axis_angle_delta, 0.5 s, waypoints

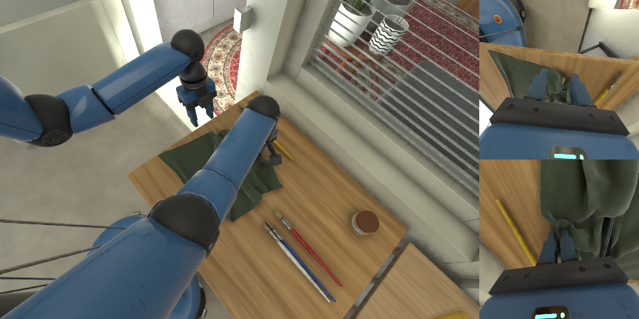R 604 -11 19, 10 -1 -99, -99 7 -10, 12. L 531 165 68, -1 -18 -98, 100 -5 0, 45. Base. Camera 293 -200 679, 35 27 -90, 76 -65 9

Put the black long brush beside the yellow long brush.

right position: -0.2 0.2 0.8; rotation: 0.45 0.89 -0.05 0.2; gripper: 2.2
left position: 0.0 0.5 0.0; rotation: -0.02 0.06 -1.00 0.3
